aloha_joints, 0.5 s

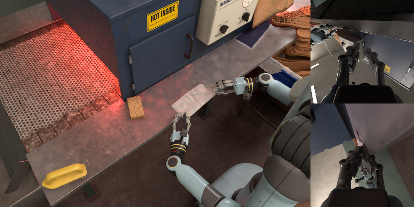R joints -6 -1 92 76 -52 20, 461 -63 19, 60 76 -24, -37 0 -93, 3. L joints -11 14 87 121 -50 57, 435 165 43, 68 -73 4, 71 68 18, 15. Torso joints 439. Camera 38 615 934, 47 -36 -81, -61 -79 0
[-0.194, 0.237, 1.524, 2.111, -0.881, 0.987, 0.14, -0.102, -0.010, 1.610, 1.330, -0.903, 0.355, 0.02, 0.439]

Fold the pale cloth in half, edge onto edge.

[-0.085, 0.313, 1.525, 1.915, -1.053, 0.956, 0.10, -0.102, -0.010, 1.610, 1.330, -0.903, 0.355, 0.05, 0.439]
